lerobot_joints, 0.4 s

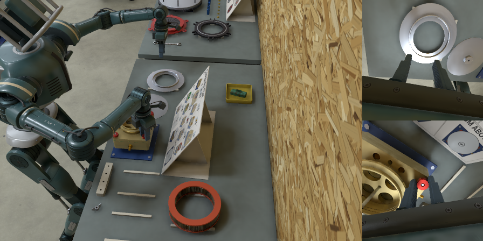R joints 83 27 -87 93 -96 90 -161, 475 -87 935, 0 0 -100, 72 -69 0, 23. L joints 57 69 -45 80 87 -100 8, 456 472 973, 0 -18 -98, 2 -98 18, 43. Torso joints 401. Base. Camera 769 -1126 2019, -10 72 -68, 99 12 -1
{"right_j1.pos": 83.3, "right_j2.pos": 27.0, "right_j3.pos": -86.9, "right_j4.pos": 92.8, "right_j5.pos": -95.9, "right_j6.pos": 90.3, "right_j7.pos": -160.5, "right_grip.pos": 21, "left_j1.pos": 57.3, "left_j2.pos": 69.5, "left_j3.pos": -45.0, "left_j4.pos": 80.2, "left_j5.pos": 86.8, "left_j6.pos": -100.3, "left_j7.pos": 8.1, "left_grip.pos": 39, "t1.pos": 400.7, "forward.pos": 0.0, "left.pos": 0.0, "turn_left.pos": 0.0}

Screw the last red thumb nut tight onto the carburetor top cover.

{"right_j1.pos": 82.5, "right_j2.pos": 27.0, "right_j3.pos": -85.8, "right_j4.pos": 92.8, "right_j5.pos": -96.6, "right_j6.pos": 91.0, "right_j7.pos": -128.7, "right_grip.pos": 0, "left_j1.pos": 57.2, "left_j2.pos": 69.5, "left_j3.pos": -45.0, "left_j4.pos": 80.2, "left_j5.pos": 86.8, "left_j6.pos": -100.3, "left_j7.pos": 8.1, "left_grip.pos": 39, "t1.pos": 400.7, "forward.pos": 0.0, "left.pos": 0.1, "turn_left.pos": 0.0}
